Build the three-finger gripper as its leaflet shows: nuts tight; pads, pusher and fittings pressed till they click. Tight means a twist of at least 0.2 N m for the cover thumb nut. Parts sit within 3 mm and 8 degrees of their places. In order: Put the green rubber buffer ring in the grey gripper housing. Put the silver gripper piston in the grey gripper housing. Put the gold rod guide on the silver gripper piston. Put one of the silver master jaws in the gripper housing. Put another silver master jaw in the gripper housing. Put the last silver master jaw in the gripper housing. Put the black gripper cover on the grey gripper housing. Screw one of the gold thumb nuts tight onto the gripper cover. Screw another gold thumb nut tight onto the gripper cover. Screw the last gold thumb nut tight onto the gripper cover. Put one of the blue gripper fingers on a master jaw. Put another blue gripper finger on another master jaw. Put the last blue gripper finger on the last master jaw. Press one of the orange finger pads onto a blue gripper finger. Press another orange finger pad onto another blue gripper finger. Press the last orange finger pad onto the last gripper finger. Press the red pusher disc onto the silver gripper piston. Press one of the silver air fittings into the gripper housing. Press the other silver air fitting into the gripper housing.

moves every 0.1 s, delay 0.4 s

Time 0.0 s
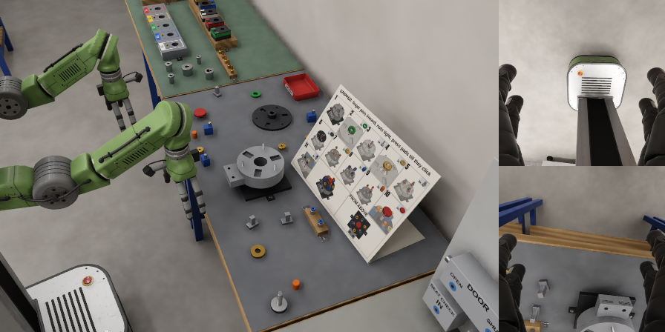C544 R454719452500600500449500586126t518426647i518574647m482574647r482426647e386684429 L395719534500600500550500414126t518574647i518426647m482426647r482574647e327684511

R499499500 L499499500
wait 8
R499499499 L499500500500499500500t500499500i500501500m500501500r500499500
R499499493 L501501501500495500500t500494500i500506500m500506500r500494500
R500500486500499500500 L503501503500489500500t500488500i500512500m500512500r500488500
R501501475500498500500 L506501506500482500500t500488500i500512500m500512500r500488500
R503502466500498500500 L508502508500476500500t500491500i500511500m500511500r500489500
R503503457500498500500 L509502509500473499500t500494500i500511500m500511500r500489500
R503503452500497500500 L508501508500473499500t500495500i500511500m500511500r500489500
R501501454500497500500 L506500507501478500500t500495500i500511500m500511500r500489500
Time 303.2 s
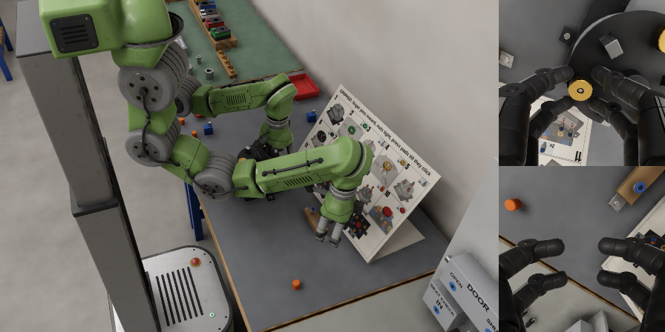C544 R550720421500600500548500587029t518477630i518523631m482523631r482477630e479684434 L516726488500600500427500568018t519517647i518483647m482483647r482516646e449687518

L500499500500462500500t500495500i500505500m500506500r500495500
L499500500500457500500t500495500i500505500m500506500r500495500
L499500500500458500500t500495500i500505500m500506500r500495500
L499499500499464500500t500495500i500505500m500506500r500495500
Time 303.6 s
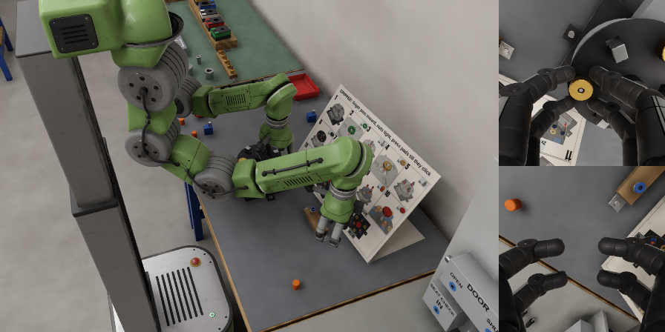C544 R550720421500600500548500587029t518477630i518523631m482523631r482477630e479684434 L516725488500600500419500559013t519514647i518485647m482485647r482515646e449687518

L498499500499472500500t500498500i500503500m500502499r500499500
L498500500500481500500t500494497i500508496m500510495r500492496
L498500499500490500500t500488494i500516492m500518491r500484492
L498499500500506500500t500489495i500515493m500517492r500486493
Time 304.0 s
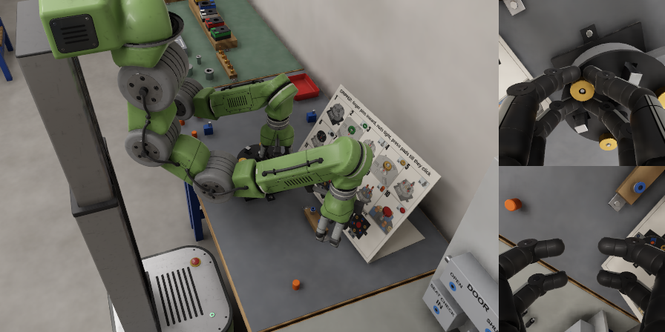C544 R550720421500600500548500587029t518477630i518523631m482523631r482477630e479684434 L517726488500600500400500499000t519508647i518492647m482492647r482508647e450689517

L498499500500522500500t500489495i500516493m500518492r500485493
L498499500500539500500t499488494i500518491m500519490r500483491
L498499500500550499500t499491496i500514493m500515493r500486494
L499498500500555499500t499490495i500516492m500517492r500484493
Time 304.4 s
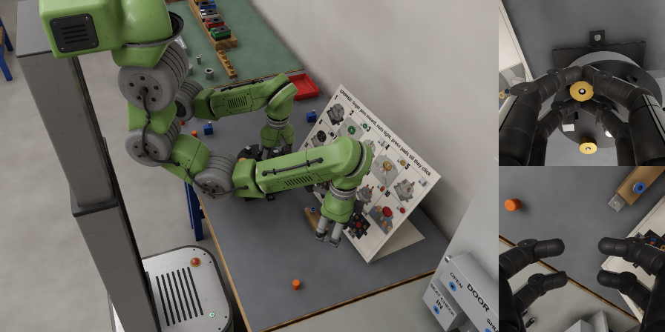C544 R550720421500600500548500587029t518477630i518523631m482523631r482477630e479684434 L516726488500600500403500477000t519505646i518494646m482494647r482505646e450690517

L499498500500556500500t500488494i500518491m500519490r500483491
L499498500500556500500t500487493i500520490m500521489r500480490
L499499500500555500500
L498499500500555500500m500520489
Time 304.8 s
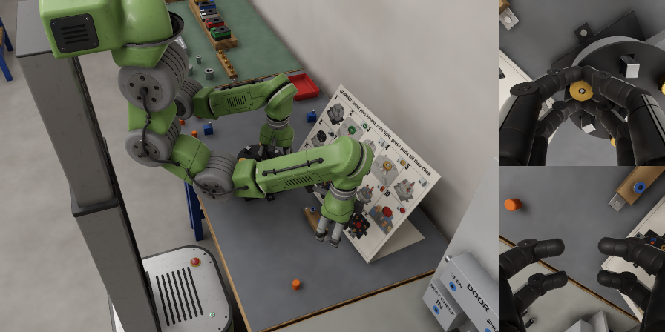C544 R550720421500600500548500587029t518477630i518523631m482523631r482477630e479684434 L517726488500600500406500533000t519505646i518494646m482495647r482506646e450689517

L498499500500555500500
L498499500500555500500
L498499500500555500500
L498499500500556500500
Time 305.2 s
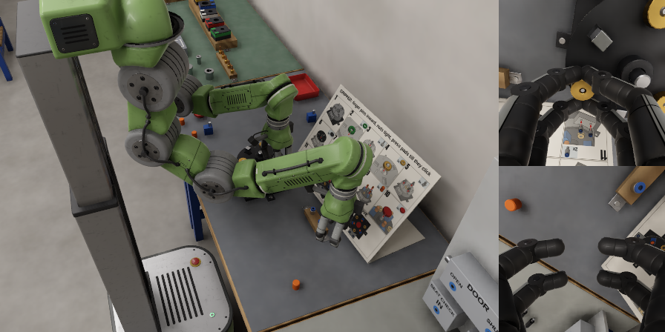C544 R550720421500600500548500587029t518477630i518523631m482523631r482477630e479684434 L517726488500600500458500591000t519505646i518494646m482496647r482506646e449686518

L498498500500556500500
L498498501500555499500
L499499501500555499500
L499499501500555500500
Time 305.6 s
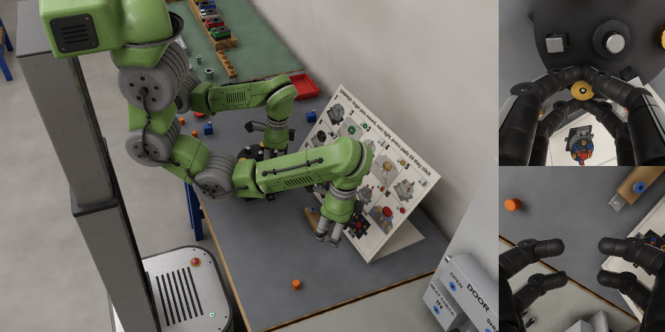C544 R550720421500600500548500587029t518477630i518523631m482523631r482477630e479684434 L517726487500600500535500594000t519505646i518494646m482496647r482506646e449684518

L499498501500555500500
L499499500500555500500
L499499500500555499500
L499498500500555499500
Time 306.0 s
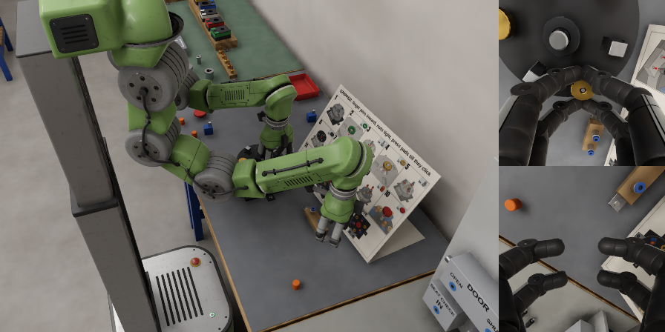C544 R550720421500600500548500587029t518477630i518523631m482523631r482477630e479684434 L516726487500600500587500549000t519504646i518494646m482496647r482506646e447681518

L499498500500555500500
L499499500500555500500
L499499500500556500500
L498499500500556500500
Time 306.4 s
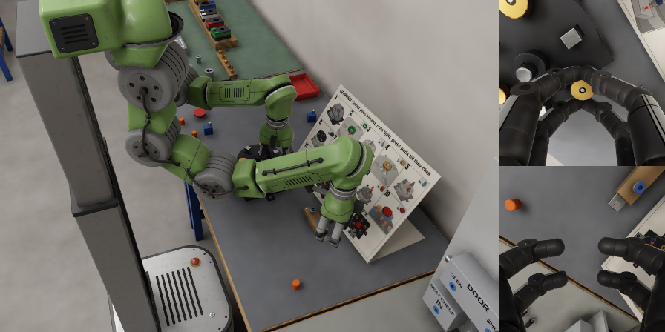C544 R550720421500600500548500587029t518477630i518523631m482523631r482477630e479684434 L516726487500600500593500464000t519504646i518494646m482495647r482506646e447678518

L498499499500555500500
L499500500499555500500
L499500500499555500500r500481490
L498500500500555499500
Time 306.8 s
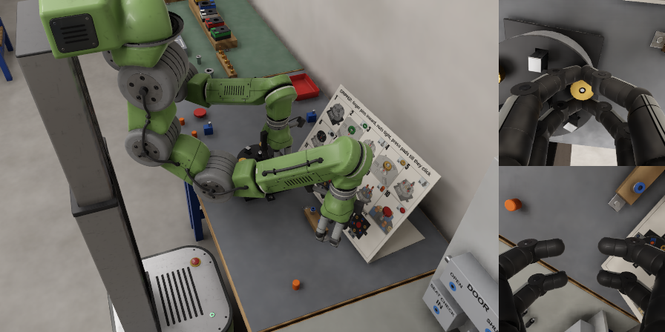C544 R550720421500600500548500587029t518477630i518523631m482523631r482477630e479684434 L516726488500600501539501408000t519504646i518494646m482495647r482506646e446674519

L498500500500553499500
L499500501500545500500
L499499501500534500500
L499499500500519500500
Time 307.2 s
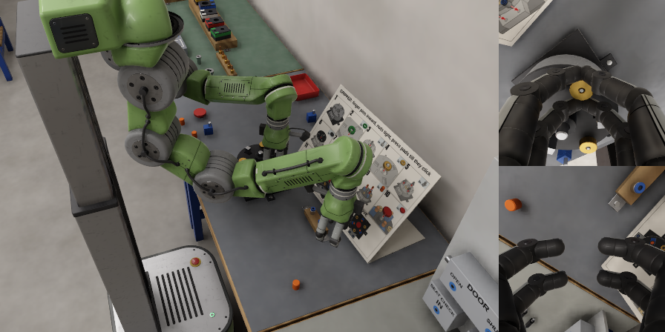C544 R550720421500600500548500587029t518477630i518523631m482523631r482477630e479684434 L516726488500600500462500407000t519504646i518494646m482495647r482506646e446671519

Lt499489495i500517492m500517491r500483492
Lt499491496i500515493m500515492r500485493
Lt499489495i500517492m500517491r500483492
L499500500500498500500t500491496i500514493m500514493r500486493
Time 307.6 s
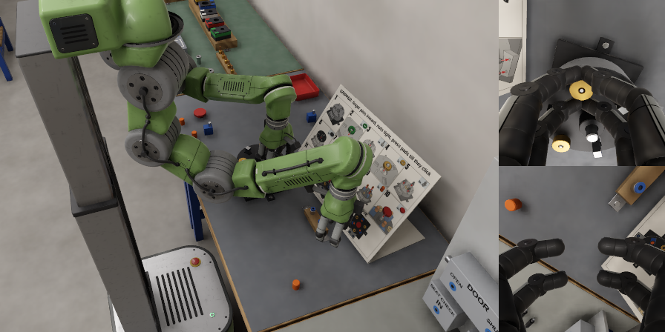C544 R550720421500600500548500587029t518477630i518523631m482523631r482477630e479684434 L516726488501600500417500444000t519504646i518494646m482495647r482506646e446669519

L499500500500491500500t500496497i500508495m500508495r500492495
L499500500500481500500t500505500i500498499m500497499r500502499
L499500500500466500500t500511500i500491500m500490500r500510500
L499499501500453500500t500510501i500490501m500490500r500510501
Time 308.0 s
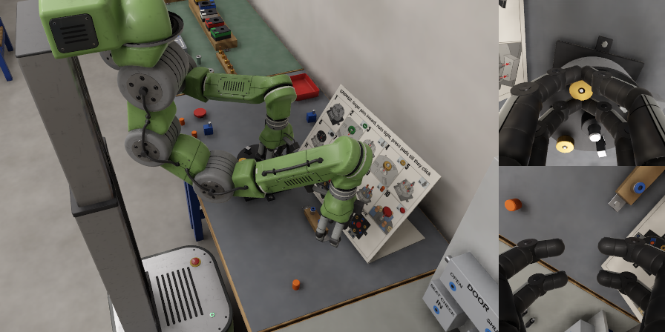C544 R550720421500600500548500587029t518477630i518523631m482523631r482477630e479684434 L516726488500600500416500445000t519505646i518494647m482495647r482506646e446668519

L499499501500446500500i500490501m500491500r500510501
L499500501500445500500i500495500r500505500
L499500500500445499500i500498500m500498500r500502500
L499499501500445499500
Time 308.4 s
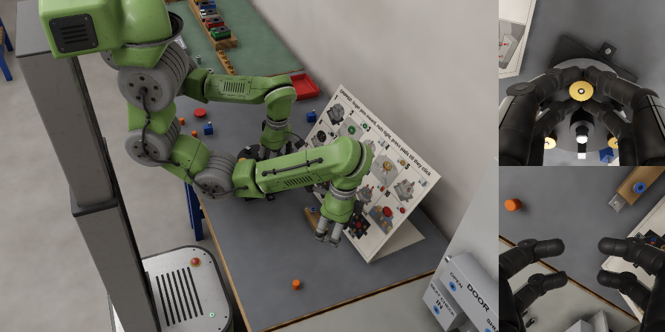C544 R550720421500600500548500587029t518477630i518523631m482523631r482477630e479684434 L516726488500600500440500420006t519512646i518490646m482490646r482510646e446669519

L498499501500445500500
L498499501500445500500
L498499500500445500500
L498499500500445500500
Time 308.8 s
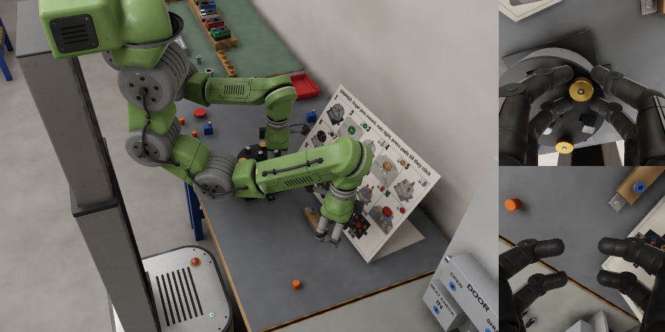C544 R550720421500600500548500587029t518477630i518523631m482523631r482477630e479684434 L516726488500600500515500401017t519516647i518483646m482483646r482517646e446673519

L499500500500445500500
L499500500500445500500
L499500501500445500500
L499499501500445500500
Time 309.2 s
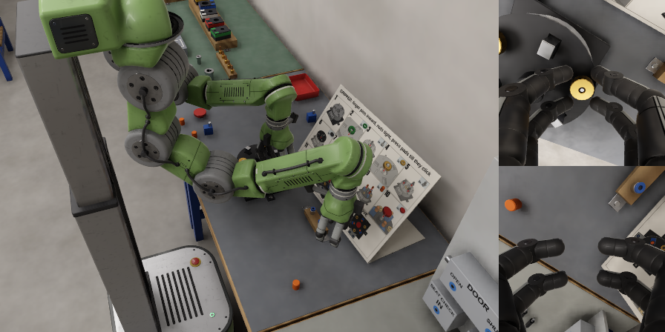C544 R550720421500600500548500587029t518477630i518523631m482523631r482477630e479684434 L516726487500600500581500441017t519516647i518483646m482483646r482517646e447677519

L499499501500445500500
L499499500500445500500
L499500500500445500500
L499499501500445500500
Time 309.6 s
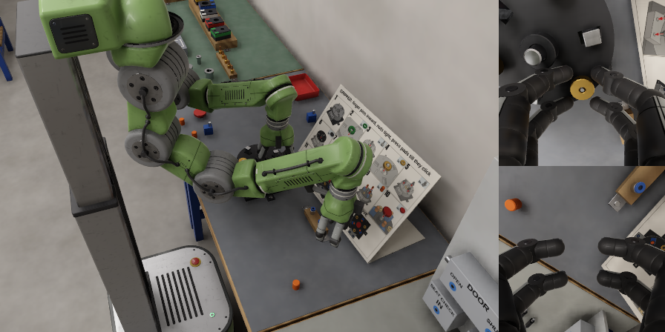C544 R550720421500600500548500587029t518477630i518523631m482523631r482477630e479684434 L516726487500600500599500517017t519516647i518483646m482483646r482517646e447680518

L499499501500445500500
L499499500500445500500
L499500500500445500500
L499500501500445500500
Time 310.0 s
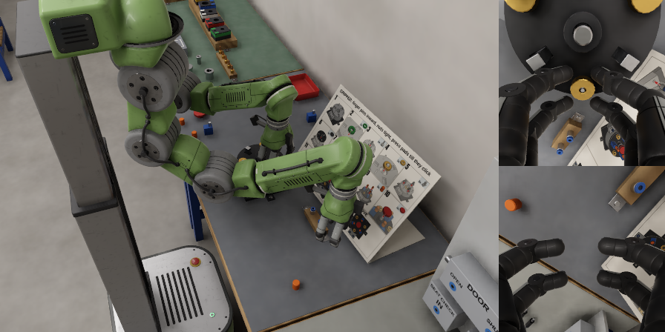C544 R550720421500600500548500587029t518477630i518523631m482523631r482477630e479684434 L517726487500600500558500582017t519516647i518483646m482483646r482517646e448683518

L499500501500445499500
L498499501500448499500e501503500
L498499501499459500500
L499499501499472500500
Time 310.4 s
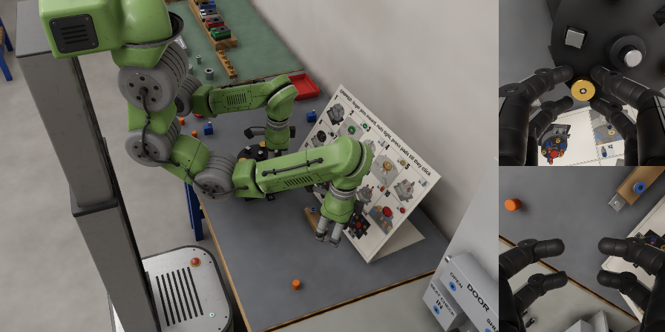C544 R550720421500600500548500587029t518477630i518523631m482523631r482477630e479684434 L517726487500600500482500598017t519516647i518483646m482483646r482517646e449686517

L499500501500485500500
hold
hold
hold
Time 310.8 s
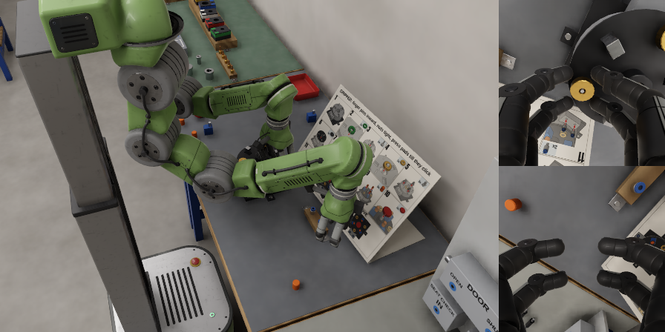C544 R550720421500600500548500587029t518477630i518523631m482523631r482477630e479684434 L517726488500600500425500567017t519516647i518483646m482483646r482517646e450688517

L499499500500493500500t500494499i500505500m500504500r500496500
L499499501500483500500
L499498501500471500500t500494500m500504500r500496500
L498499501500462500500t500496500i500505500m500504500r500496500
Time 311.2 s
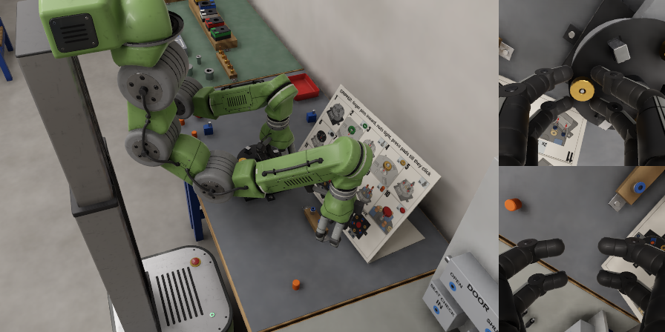C544 R550720421500600500548500587029t518477630i518523631m482523631r482477630e479684434 L517726488500600500420500560017t519516647i518483646m482483646r482517646e450688517

L498499500500458499500t500496500i500505500m500504500r500496500
L498499500500458499500t500495500i500505500m500504500r500496500
L499499500500464500500i500505500m500504500r500496500
L499499501499471500500i500505500m500505500r500496500
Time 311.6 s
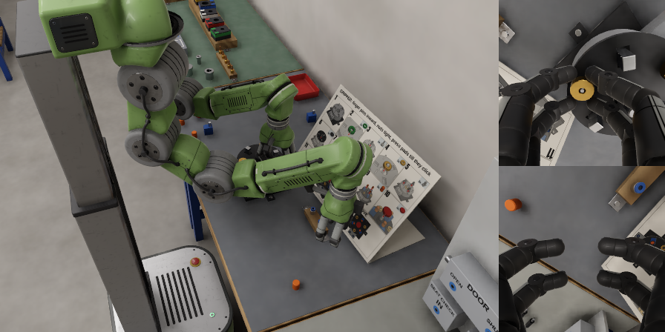C544 R550720421500600500548500587029t518477630i518523631m482523631r482477630e479684434 L517726488500600500406500533007t519510646i518488646m482487646r482513646e450689517

L499499501499481500500m500499500r500495500
L498499501500490500500i500502499m500501499r500498500
L498499501500506500500t500493497i500509496m500509496r500493497
L499500500500522500500t500488494i500515492m500515493r500488493
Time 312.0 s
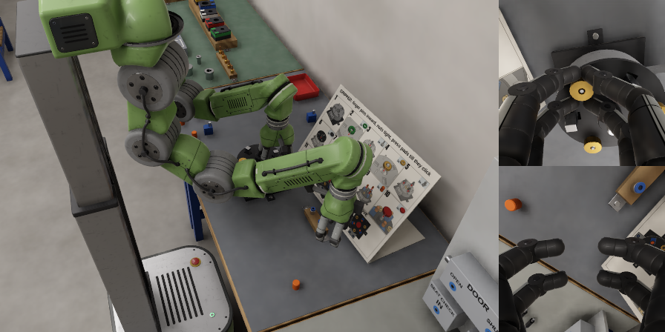C544 R550720421500600500548500587029t518477630i518523631m482523631r482477630e479684434 L516726488500600500402500479000t519506647i518492647m482491647r482509646e450690517

L499500501500539500500i500516492m500515493r500487493
L498499500500551500500t499489495i500517492m500514494
L498499500500556499500t499488494i500518491m500515493r500485493
L498499500500557500500t499487494i500520490m500516492r500483492
